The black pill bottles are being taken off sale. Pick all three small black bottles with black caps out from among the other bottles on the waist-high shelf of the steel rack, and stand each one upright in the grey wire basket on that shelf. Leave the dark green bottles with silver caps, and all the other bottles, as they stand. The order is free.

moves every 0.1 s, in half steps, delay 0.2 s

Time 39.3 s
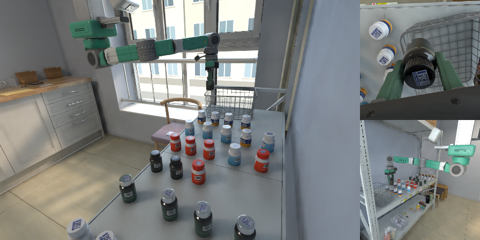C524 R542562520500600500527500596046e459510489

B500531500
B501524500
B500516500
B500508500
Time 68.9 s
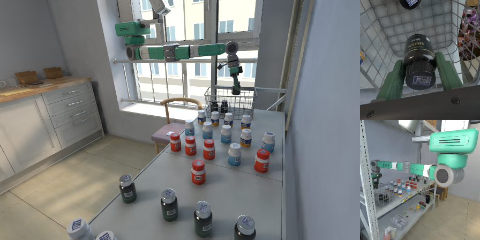C524 R582576524519598494528500596046e486519546

R500578500
R500566500
R497554501
R498538499
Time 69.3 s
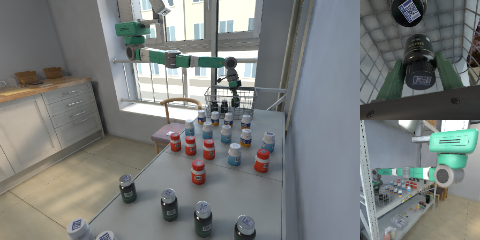C524 R582595524520598494528500596046e487528548

R499524497
R501512498
R500506500
hold
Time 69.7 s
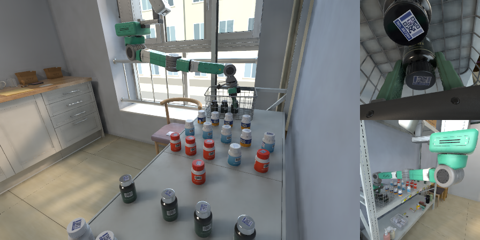C524 R582603524520598494528500596046e487533550

hold
R500502500500500500524
hold
hold
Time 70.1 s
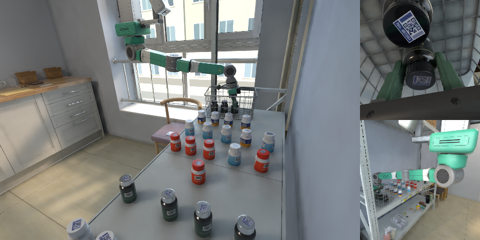C524 R582604524520598494528500596050e487533550

R500498500
R500488500
R500470500
R502444501
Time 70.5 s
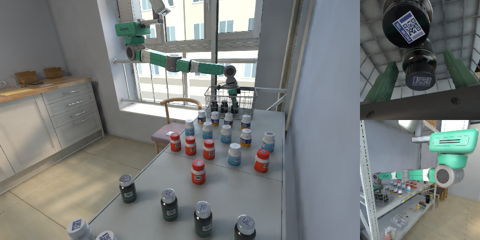C524 R582604524520598494528500596070e487533550

R502418501
R500398500
R498392499e496442483
R499392497e495440491
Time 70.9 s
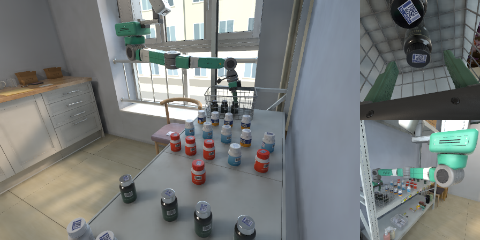C524 R582591524520598494528500596070e486528547

R500396500e503444497
R499412502e506452502
R498432504
R499454502
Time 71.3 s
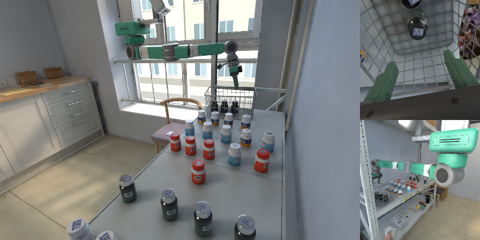C524 R582570524520598494528500596070e485517545

R500480500
hold
hold
hold
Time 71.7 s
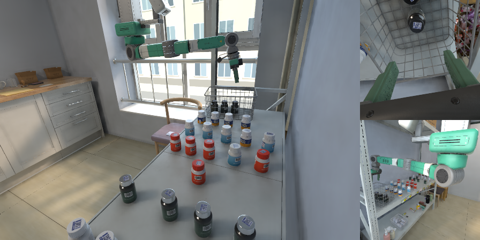C524 R581562524520598494528500596070e485512545

hold
R498500499
R499500497
hold
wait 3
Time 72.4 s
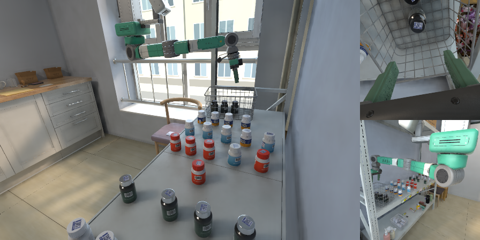C524 R581562524520598494528500596070e485512545

hold
hold
hold
hold
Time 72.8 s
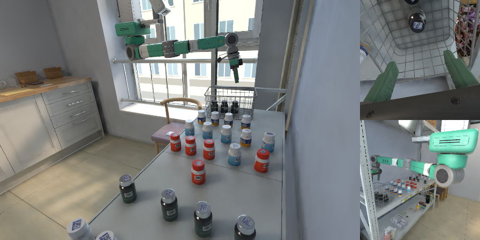C524 R581562524520598494528500596070e485512545

hold
hold
hold
hold
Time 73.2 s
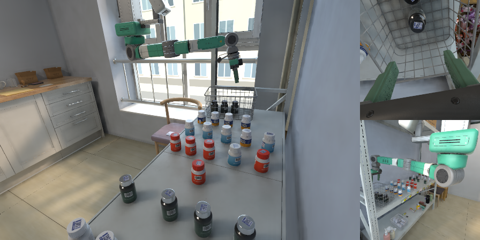C524 R581562524520598494528500596070e485512545

done
